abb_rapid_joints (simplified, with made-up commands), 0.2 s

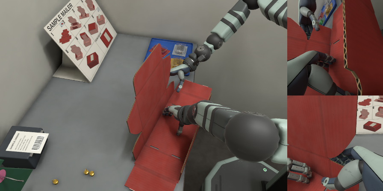R joints 99 55 39 106 -17 3 -25, 522 -138 831, 3 84 -54, 100 -5 -2, 39, tips 12 13 104, 18 65 105, 3 66 105, -10 66 102. L joints 104 16 47 103 16 19 -76, 492 -8 773, 19 8 -98, -46 89 -2, 81, tips 13 8 102, 18 -85 105, 4 -90 106, -11 -90 102. Torso joints 669. Base. Camera 508 538 1504, 13 -67 -73, -98 -21 2
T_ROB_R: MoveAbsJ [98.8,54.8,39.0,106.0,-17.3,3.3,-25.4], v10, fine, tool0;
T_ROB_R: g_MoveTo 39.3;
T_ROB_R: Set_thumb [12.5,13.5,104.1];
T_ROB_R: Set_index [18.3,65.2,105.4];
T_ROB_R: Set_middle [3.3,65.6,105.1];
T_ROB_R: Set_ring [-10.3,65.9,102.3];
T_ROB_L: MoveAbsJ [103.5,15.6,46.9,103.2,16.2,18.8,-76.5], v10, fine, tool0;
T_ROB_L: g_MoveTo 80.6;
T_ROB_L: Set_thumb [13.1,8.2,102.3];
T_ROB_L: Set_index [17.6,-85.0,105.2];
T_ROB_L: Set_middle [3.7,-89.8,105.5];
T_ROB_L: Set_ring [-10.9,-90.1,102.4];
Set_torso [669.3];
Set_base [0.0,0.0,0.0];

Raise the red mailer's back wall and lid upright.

T_ROB_R: MoveAbsJ [99.2,54.2,39.3,104.5,-15.4,1.0,-21.7], v30, fine, tool0;
T_ROB_R: g_MoveTo 38.9;
T_ROB_R: Set_thumb [12.6,13.6,104.1];
T_ROB_R: Set_index [18.5,64.3,105.3];
T_ROB_R: Set_middle [3.3,65.0,105.0];
T_ROB_R: Set_ring [-10.3,66.1,102.3];
T_ROB_L: MoveAbsJ [102.9,15.3,46.4,102.6,16.6,18.5,-76.7], v30, fine, tool0;
T_ROB_L: g_MoveTo 68.3;
T_ROB_L: Set_thumb [14.9,6.3,102.6];
T_ROB_L: Set_index [17.9,-74.9,107.2];
T_ROB_L: Set_middle [3.7,-90.0,105.5];
T_ROB_L: Set_ring [-10.3,-90.2,102.1];
Set_base [-0.1,0.0,0.0];
